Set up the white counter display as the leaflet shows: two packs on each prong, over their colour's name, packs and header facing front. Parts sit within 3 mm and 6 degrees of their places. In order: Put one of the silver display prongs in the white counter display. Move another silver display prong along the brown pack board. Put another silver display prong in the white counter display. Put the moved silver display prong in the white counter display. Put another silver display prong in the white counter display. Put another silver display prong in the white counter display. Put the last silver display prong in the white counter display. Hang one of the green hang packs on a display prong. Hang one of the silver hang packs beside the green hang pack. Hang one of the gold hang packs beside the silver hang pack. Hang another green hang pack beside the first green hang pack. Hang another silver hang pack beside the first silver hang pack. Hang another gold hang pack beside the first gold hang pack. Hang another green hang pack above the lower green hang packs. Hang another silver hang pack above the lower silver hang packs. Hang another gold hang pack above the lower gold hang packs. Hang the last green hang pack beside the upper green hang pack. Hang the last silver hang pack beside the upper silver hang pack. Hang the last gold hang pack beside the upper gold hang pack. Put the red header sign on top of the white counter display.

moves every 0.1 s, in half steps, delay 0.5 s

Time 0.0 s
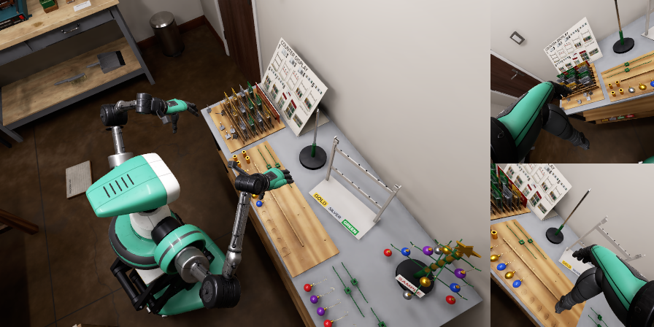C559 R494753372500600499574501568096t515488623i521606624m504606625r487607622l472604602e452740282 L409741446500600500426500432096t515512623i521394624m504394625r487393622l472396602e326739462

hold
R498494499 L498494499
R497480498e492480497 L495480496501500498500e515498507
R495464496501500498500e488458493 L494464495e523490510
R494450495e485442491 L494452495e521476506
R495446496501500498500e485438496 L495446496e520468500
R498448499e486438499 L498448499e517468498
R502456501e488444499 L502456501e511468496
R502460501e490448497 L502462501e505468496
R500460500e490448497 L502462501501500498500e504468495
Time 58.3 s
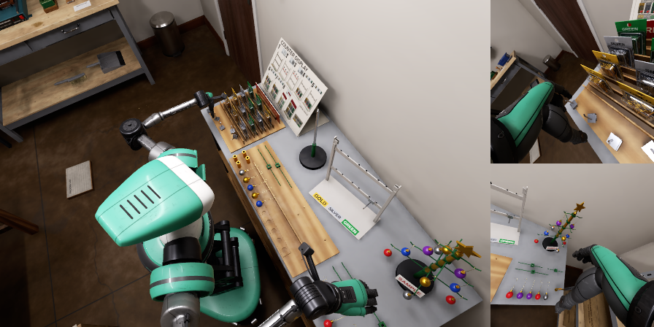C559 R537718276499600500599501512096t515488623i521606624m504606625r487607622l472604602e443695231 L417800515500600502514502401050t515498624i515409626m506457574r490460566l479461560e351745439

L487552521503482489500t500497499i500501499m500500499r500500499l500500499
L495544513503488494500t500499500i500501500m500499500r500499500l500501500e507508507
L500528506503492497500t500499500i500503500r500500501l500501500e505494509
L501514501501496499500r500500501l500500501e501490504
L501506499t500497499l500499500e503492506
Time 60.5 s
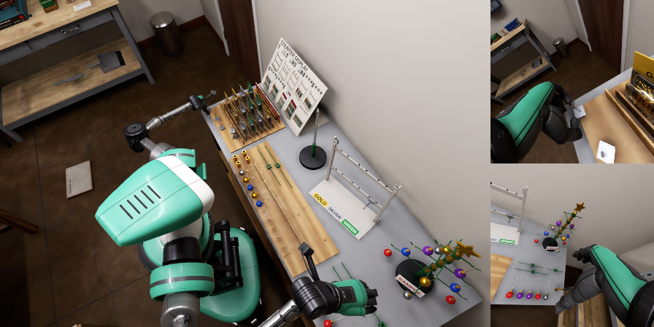C559 R537718276500600500599500512096t515488623i521606624m504606625r487607622l472604602e443695231 L406820529516599507538500407017t516476606i517430607m506457574r490460566l479461560e352749440

hold
hold
hold
hold
Lt501496500i500504500
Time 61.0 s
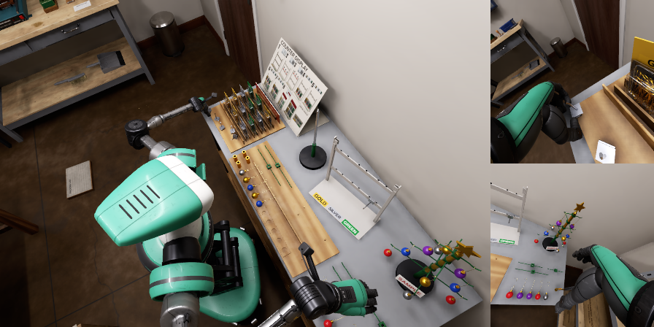C559 R537718276500600500599501512096t515488623i521606624m504606625r487607622l472604602e443694231 L406823529516599506537500407017t516476606i517430607m506457574r490460566l479461560e353748442

hold
Lt501496500i501505500
Li500505500
Lt500498500i500504500
Lt500498500i500505500
Lt500499499i501502499m500500499
Lt500498499i501503498m500500498r500500498l500500498
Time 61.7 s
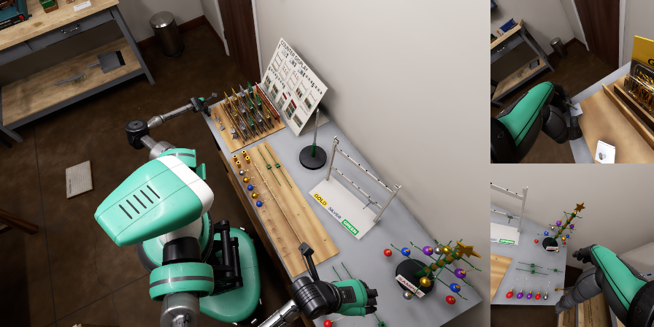C559 R537718276500600500599501512096t515488623i521606624m504606625r487607622l472604602e443694231 L406823529516599507537500407012t517472606i517434607m506457574r490460566l479461560e353748442

Lt500495498i501506497m500500497r500500497
Lt500494498m500500497r500500497l500500497
Li501508497m500500497r500500497
Lt500494497m500500497r500500497l500500498
Lt501493497i502509496m500500497r500500497l500499498
hold
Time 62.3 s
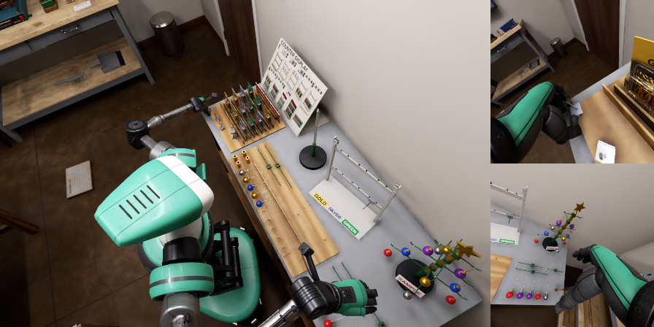C559 R537718276500600500599501512096t515488623i521606624m504606625r487607622l472604602e443694231 L406823529516599507537500407009t518471606i518436608m506457573r490460565l479461558e353748442

Lt501492496i502510495m500500497r500499498l501499498
L500500500
L500496500t500491496i501511495m500500497r500499498l500499498
L500486500
L500476500
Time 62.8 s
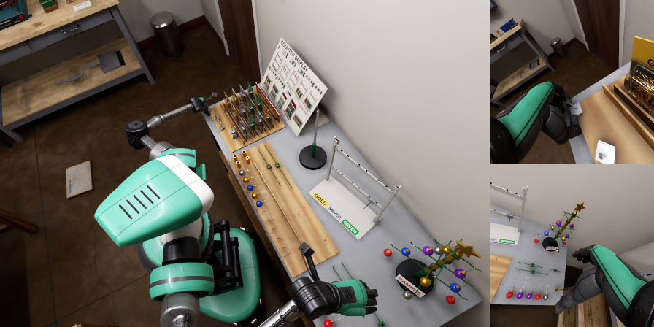C559 R537718276500600500599501512096t515488623i521606624m504606625r487607622l472604602e443694231 L406823529516599507537500407009t518471606i518436608m506457568r490460560l479460555e353748442

L502466496501504501500m500499499r499499499l500499499
L506458492506508503500
L520448484510510505500
L543440470512514507500m500499499r500499499l500500499
L561438460514518509500
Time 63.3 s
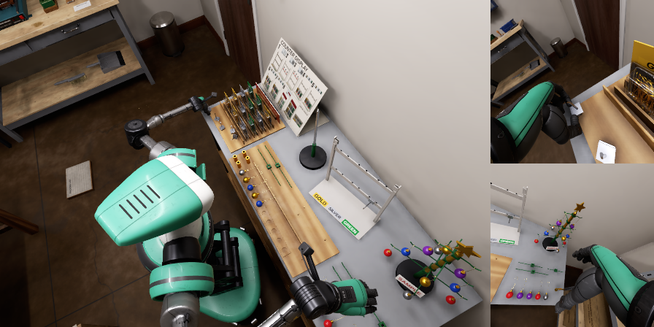C559 R537718276500600500599501512096t515488623i521606624m504606625r487607622l472604602e443694231 L406820529516599507536500407009t518471607i518437608m507457564r490459557l478459552e353747441

L572442451514520509500e499490499
L581448449514520509500e503496506
L584454449515520510500
L585458448518522510500
L587462446518524510500
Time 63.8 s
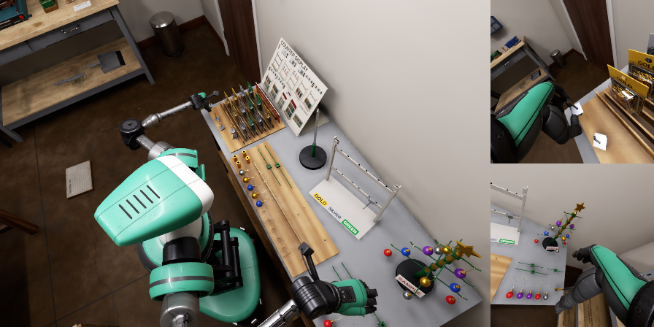C559 R537718276500600500599501512096t515488623i521606624m504606625r487607622l472604602e443694231 L416805522511598515524512404010t518471607i518437608m506455563r490457556l478458551e350742438

L589466446518526510500
L591472445519528512500e538498538
L588478445521528513500e544498541
L587480446521526513500e550500544
L584484446522526512500
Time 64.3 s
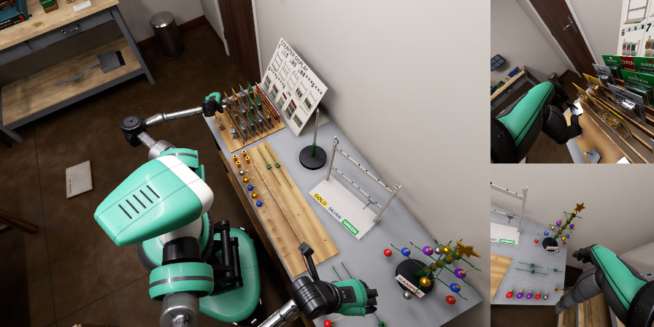C559 R537718276499600500599501512096t515488623i521606624m504606625r487607622l472604602e443694231 L437793509507596528504528404010t518471607i518437608m506455563r490457556l478458551e354739443

L581488446522528512500
L580490445521528513500
L578492443521528513500
L575494443521528511500
L571496441521528511500
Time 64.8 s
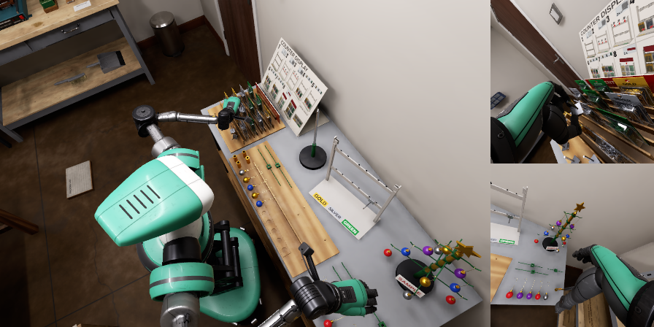C559 R537718276500600500599501512096t515488623i521606624m504606625r487607622l472604602e443694231 L461787495505589545476545414010t518471607i518437608m506455563r490457556l478458551e367739454

L568498441521528513500
L567498440521528513500
L566498438522528512500
L563500436522528512500
L560500435521528513500
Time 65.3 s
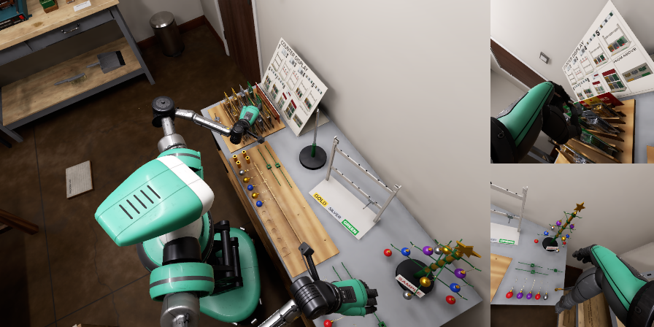C559 R537718276500600500599500512096t515488623i521606624m504606625r487607622l472604602e443694231 L482785479509579561450556434010t518471607i518437608m506455563r490457556l478458551e386739464

L559500434519528512500
L559498434521528511500
L557500433522528512500
L556500431521528513500e564508492
L555500430519528512500t498491495
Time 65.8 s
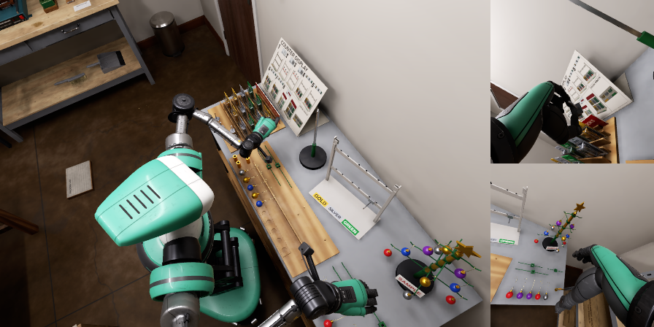C559 R537718276500600500599501512096t515488623i521606624m504606625r487607622l472604602e443694231 L500785462517567572429559462010t518471607i518437608m506455563r490457556l478458551e406743467

L555498430521528511500
L555500430522528512500
L555500430521528513500
L555500427519528512500
L553500425519528512500e556496478
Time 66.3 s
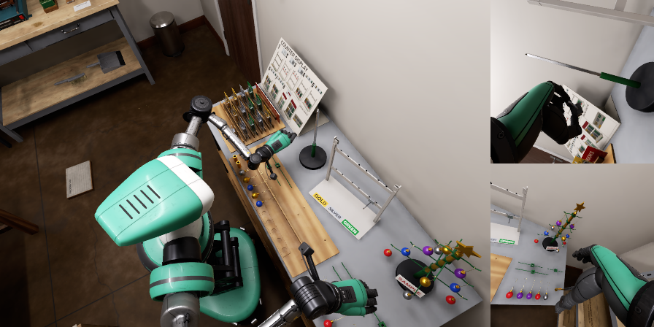C559 R537718276500600500599501512096t515488623i521606624m504606625r487607622l472604602e443694231 L516784443530554578416555494010t518471607i518437608m506455563r490457556l478458551e424747465

L555498427521528513500
L556498425522528512500
L558500424519530512500
L559498423519530512500
L562498420519528512500e554488461
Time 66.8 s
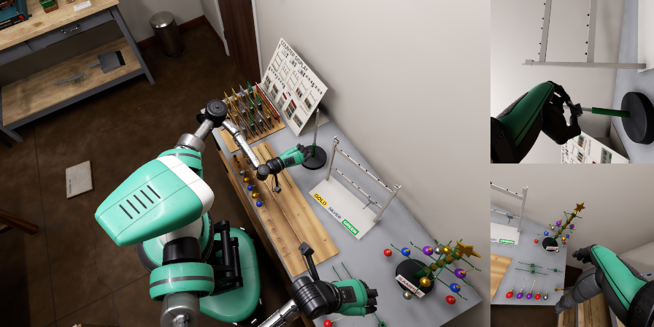C559 R537718276500600500599501512096t515488623i521606624m504606625r487607622l472604602e443694231 L531784423544543579413542526010t517471607i518436609m506455563r490457556l478458551e440749459

L566498419519526512500e557484455
L568498420519526512500e554486452
L567500426517526512500e548490452
L569496436515524510500e541488453
L552496456511518506500e529490464
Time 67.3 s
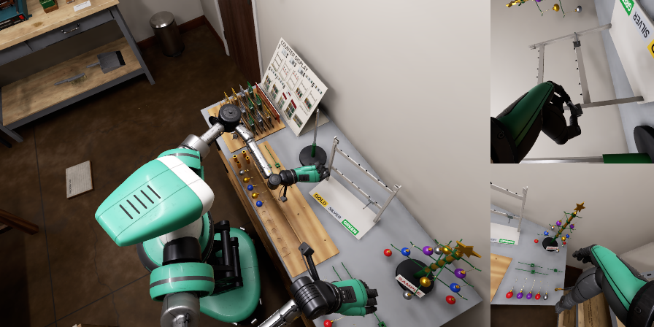C559 R537718276500600500599500512096t515488623i521606624m504606625r487607622l472604602e443694231 L548783402560533573420524555010t517471607i517436609m506455563r490457556l478458551e455748450

L523498481
Lt501491496i502511494
L500498503
hold
L511500500503504503500
